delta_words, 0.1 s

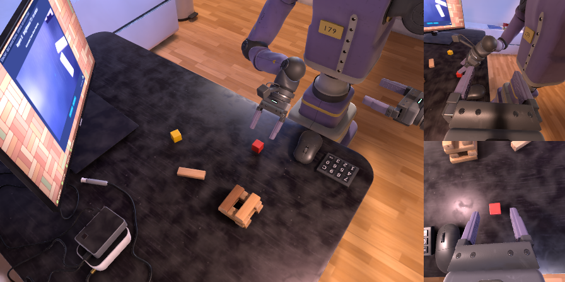R 110 654 555, -44 71 -56, -78 0 62, 54. L 347 492 517, -70 7 71, 71 1 70, 68. Camera 1459, -4 78 62, 100 5 0

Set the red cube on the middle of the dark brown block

R right 1 down 2 away 1 tipaway 0 L right 0 tipaway 0
